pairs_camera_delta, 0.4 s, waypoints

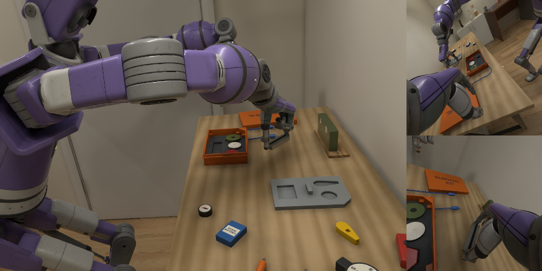R 195 8 904, 11 91 41, 74 -35 58, 48, tips 15 5 125, 15 91 126, 6 45 63, -10 43 56. L 91 -149 1185, 11 91 41, -5 -40 91, 22, tips 16 -21 125, 15 -72 126, 7 -43 74, -10 -40 66. Base. Camera 451, -11 -91 -41

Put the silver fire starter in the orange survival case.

R: position x=-36 y=-18 z=+7 rotation rx=-1.1 ry=-8.9 rz=-4.1 grip=-15 thumb thumb_x=+1 thumb_y=+12 thumb_z=+0 index index_x=+1 index_y=-13 index_z=+0 middle middle_x=+0 middle_y=+0 middle_z=+0 ring ring_x=+0 ring_y=+0 ring_z=+0 | L: position x=+0 y=+0 z=+0 rotation rx=+0.3 ry=-0.3 rz=-0.3 grip=+1 thumb thumb_x=+0 thumb_y=+0 thumb_z=+0 index index_x=+0 index_y=+1 index_z=+0 middle middle_x=+0 middle_y=+0 middle_z=+0 ring ring_x=+0 ring_y=+0 ring_z=-1
